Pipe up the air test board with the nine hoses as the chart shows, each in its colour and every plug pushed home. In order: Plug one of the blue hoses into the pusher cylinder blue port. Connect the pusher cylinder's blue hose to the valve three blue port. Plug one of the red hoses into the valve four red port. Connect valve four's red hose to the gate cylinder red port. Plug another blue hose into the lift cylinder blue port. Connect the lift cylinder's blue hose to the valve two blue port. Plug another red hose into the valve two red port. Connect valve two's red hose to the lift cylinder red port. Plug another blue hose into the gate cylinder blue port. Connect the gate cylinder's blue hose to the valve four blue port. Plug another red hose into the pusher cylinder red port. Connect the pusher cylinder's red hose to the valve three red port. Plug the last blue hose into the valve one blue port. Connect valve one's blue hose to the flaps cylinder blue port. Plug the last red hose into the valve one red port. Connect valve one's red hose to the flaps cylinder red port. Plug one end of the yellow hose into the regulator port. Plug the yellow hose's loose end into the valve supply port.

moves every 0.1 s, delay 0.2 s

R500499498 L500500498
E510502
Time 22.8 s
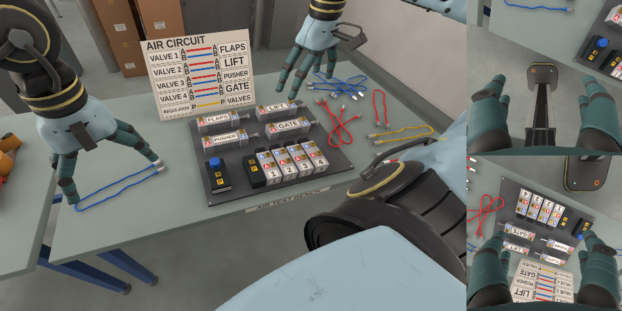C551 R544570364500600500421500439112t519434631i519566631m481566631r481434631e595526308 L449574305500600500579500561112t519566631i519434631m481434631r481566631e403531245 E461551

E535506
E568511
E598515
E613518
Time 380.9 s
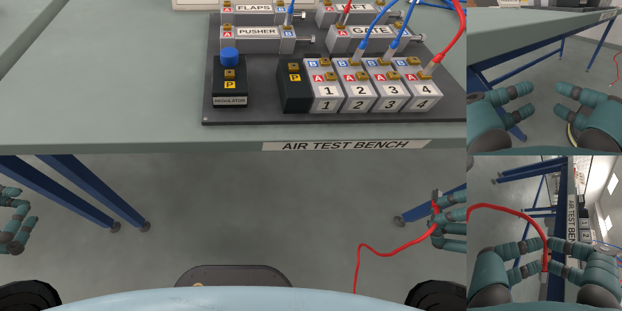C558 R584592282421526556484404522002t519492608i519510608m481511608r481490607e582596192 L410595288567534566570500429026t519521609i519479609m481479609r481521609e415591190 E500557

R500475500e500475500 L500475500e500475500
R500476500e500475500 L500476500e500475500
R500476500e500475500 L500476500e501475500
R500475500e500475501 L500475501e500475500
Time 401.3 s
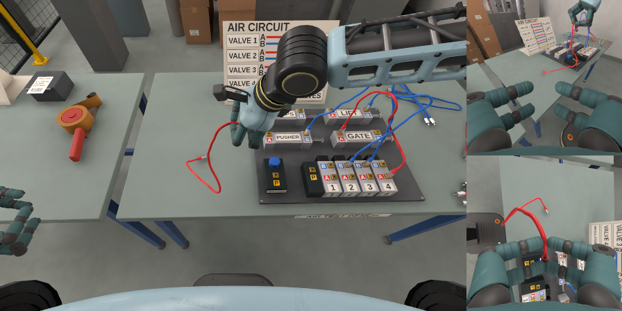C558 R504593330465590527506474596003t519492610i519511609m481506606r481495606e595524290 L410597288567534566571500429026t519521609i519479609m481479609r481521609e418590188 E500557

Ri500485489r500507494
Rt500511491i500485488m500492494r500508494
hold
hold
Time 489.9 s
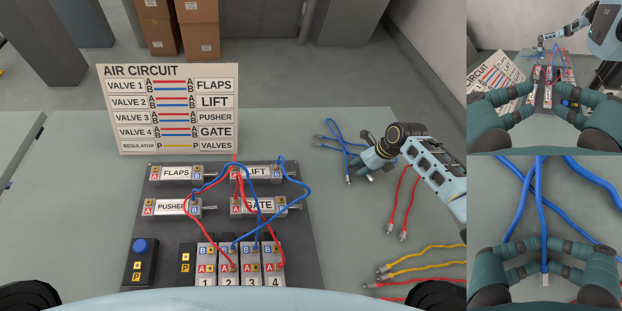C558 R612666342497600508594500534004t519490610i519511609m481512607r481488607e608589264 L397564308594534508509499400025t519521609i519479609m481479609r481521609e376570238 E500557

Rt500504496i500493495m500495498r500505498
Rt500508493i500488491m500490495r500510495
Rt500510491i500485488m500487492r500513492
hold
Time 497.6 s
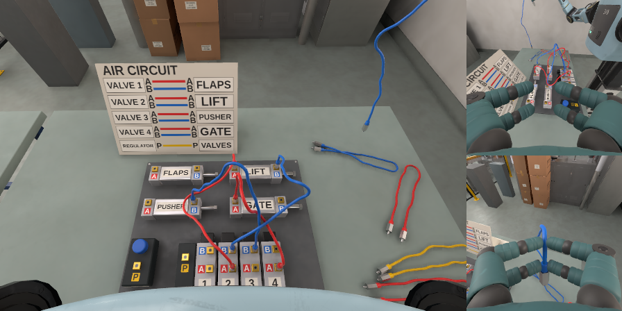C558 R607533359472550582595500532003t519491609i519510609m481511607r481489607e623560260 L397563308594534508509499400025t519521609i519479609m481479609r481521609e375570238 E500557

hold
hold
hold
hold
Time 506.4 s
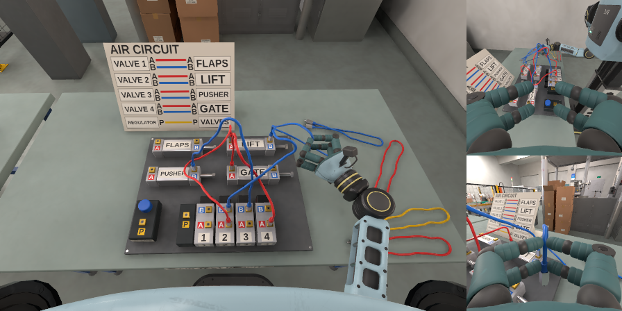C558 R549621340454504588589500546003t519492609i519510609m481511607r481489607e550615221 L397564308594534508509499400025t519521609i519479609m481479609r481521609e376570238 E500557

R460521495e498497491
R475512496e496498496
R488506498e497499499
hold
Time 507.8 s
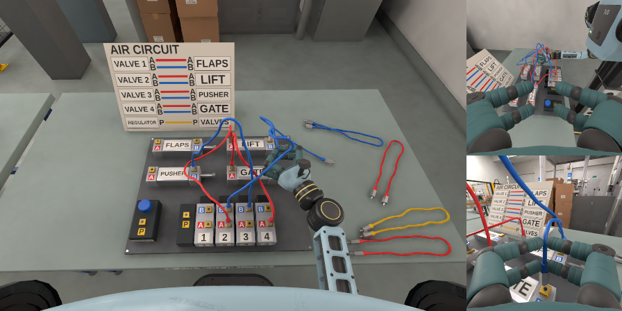C558 R531631340457505590590500543003t519492609i519510609m481511607r481489607e548613215 L397564308594534508509499400025t519521609i519479609m481479609r481521609e376570238 E500557

R500503500501500499500
R500506500501500498500
R500508501501500497500
R500508501501500497500
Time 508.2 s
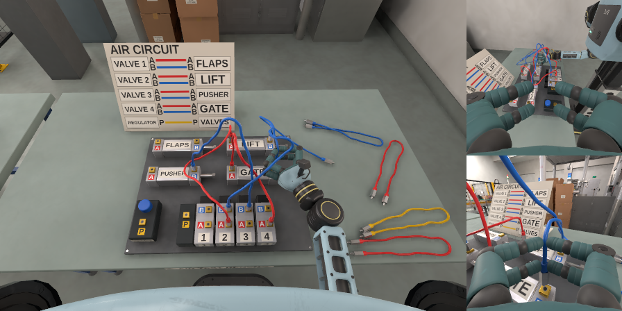C558 R531631340457505590590499543003t519492609i519510609m481511607r481489607e548613215 L397564308594534508509499400025t519521609i519479609m481479609r481521609e376570238 E500557

R500507501
R501506500501500499500
R501505500
R501505499
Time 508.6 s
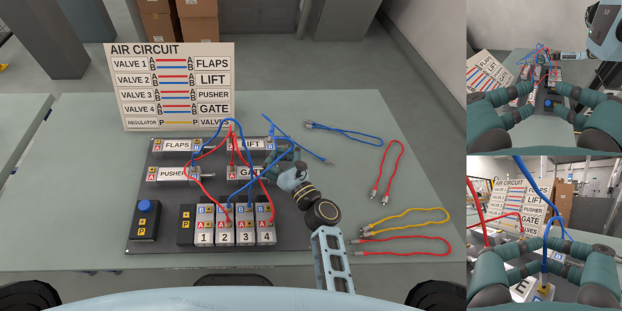C558 R531634340457505590590496543003t519492609i519510609m481511607r481489607e548614216 L397564308594534508509499400025t519521609i519479609m481479609r481521609e376570238 E500557

hold
hold
hold
hold
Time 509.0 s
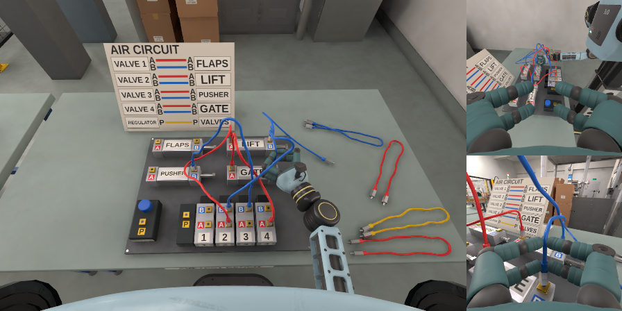C558 R531635340457505590590496543003t519492609i519510609m481510607r481489607e547614217 L397564308594534508509499400025t519521609i519479609m481479609r481521609e376570238 E500557

hold
hold
R502502499
R502504498500500499500
R503506497
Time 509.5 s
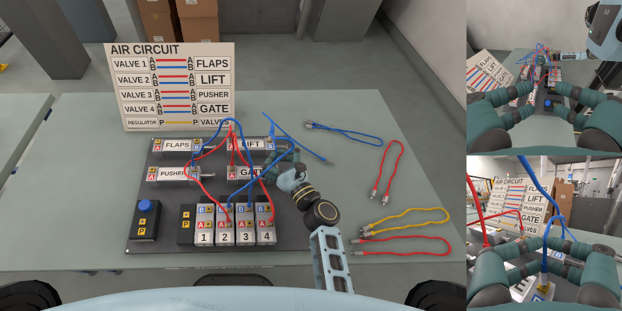C558 R531635340457505590590496543003t519492609i519510609m481510607r481489607e547614217 L397564308594534508509499400025t519521609i519479609m481479609r481521609e376570238 E500557

R503507496
R502508496
R502508498e504501499
R502509499e507501500
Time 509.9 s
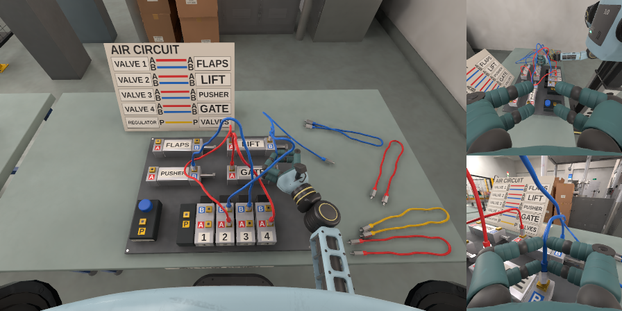C558 R531636340457505590590495543003t519492609i519510609m481511607r481490607e548614217 L397564308594534508509499400025t519521609i519479609m481479609r481521609e376570238 E500557

R502510500m500490493r500509493e509502501
hold
hold
hold
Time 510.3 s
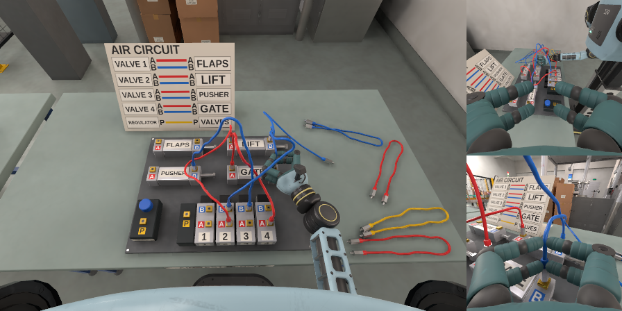C557 R531637340457505590590495543003t519492609i519510609m481509606r481491606e550614217 L397564308594534508509500400025t519521609i519479609m481479609r481521609e376570239 E500557

hold
R503507499
R503505498
R503504498
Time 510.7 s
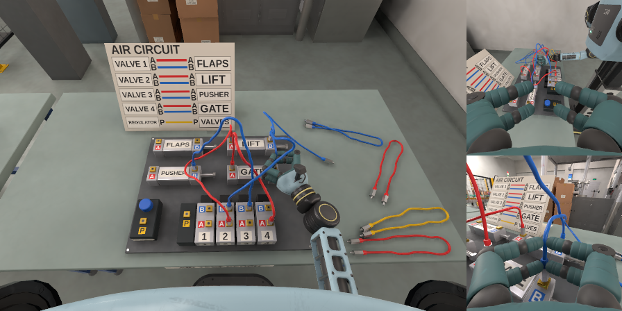C557 R531637340457505590590495543003t519492609i519510609m481509607r481491606e551614218 L397564308594534508509500400025t519521609i519479609m481479609r481521609e376570239 E500557

R503504497
R503504497
R503504497
hold
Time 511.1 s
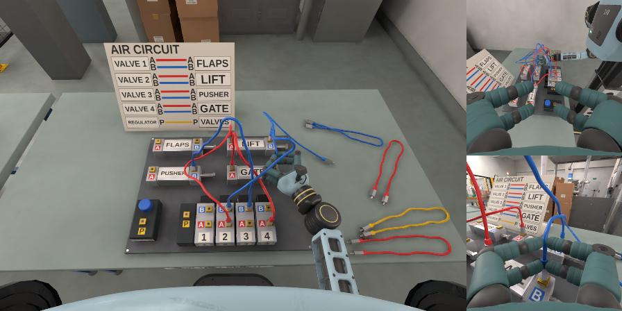C558 R532637339457506590590495543003t519492609i519510609m481509607r481491607e551614216 L397563308594534508509499400025t519521609i519479609m481479609r481521609e376570238 E500557

hold
hold
hold
hold
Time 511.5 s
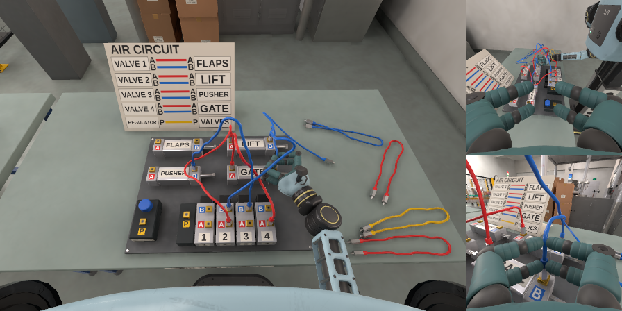C558 R532637339457505590590495543003t519492609i519510609m481509607r481491607e551614215 L397563308594534508509499400025t519521609i519479609m481479609r481521609e376570238 E500557

hold
hold
R502505499
R502506499
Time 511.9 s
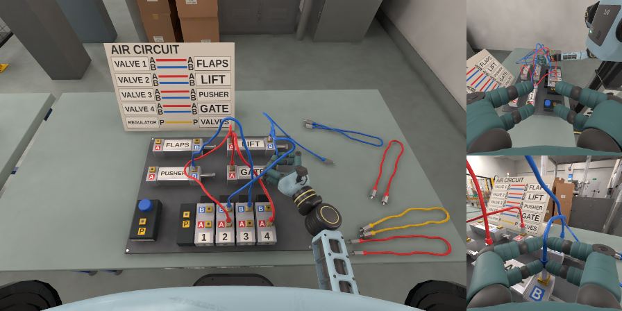C558 R532637339457505590590495543003t519492609i519510609m481509607r481491607e551614216 L397563308594534508509499400025t519521609i519479609m481479609r481521609e376570238 E500557

R502508499
R503509499
R503509499
R502507499
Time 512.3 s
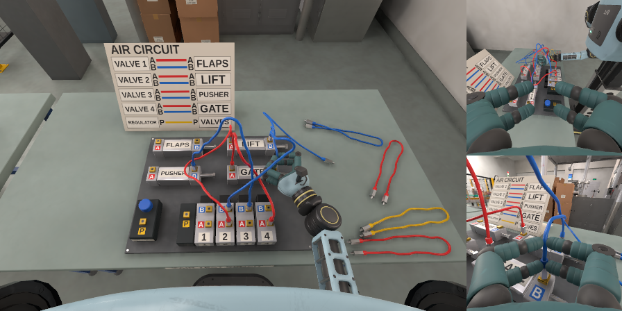C557 R532638339457505590590495543003t519492609i519510609m481509607r481491607e551614216 L397563308594534508509500400025t519521609i519479609m481479609r481521609e376570239 E500557

Rr500510492
hold
hold
hold
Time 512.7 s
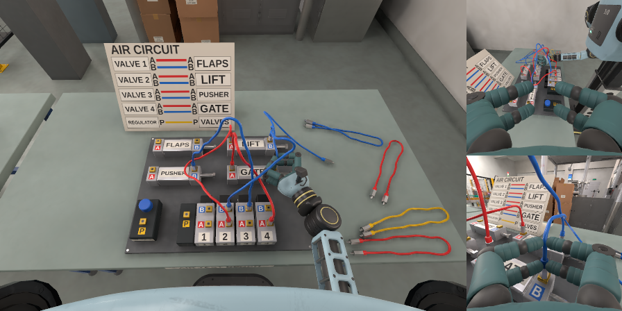C557 R532638339457505590590495543003t519492609i519510609m481509607r481491607e551614216 L397564308594534508509500400025t519521609i519479609m481479609r481521609e376570239 E500557

hold
hold
R501503499
R501499499t500505495i500491493m500495496r500505496
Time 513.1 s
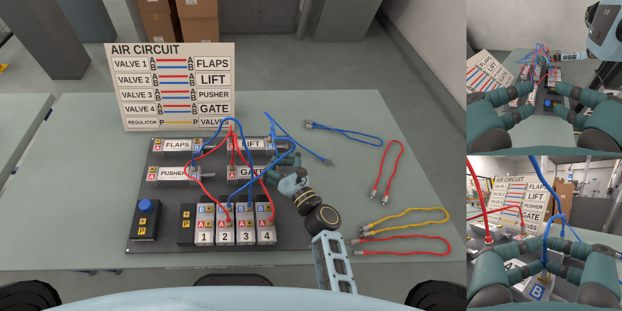C557 R532638339457505590590495543003t519492609i519510609m481509607r481491607e551614216 L397564308594534508509500400025t519521609i519479609m481479609r481521609e376570239 E500557

R501498499t500495499i500502498m500504500r500496500
Rt500488500i500510500m500511502r500489502
Rt500488501i500512501m500512503r500488503
R501499498i500511501m500509502
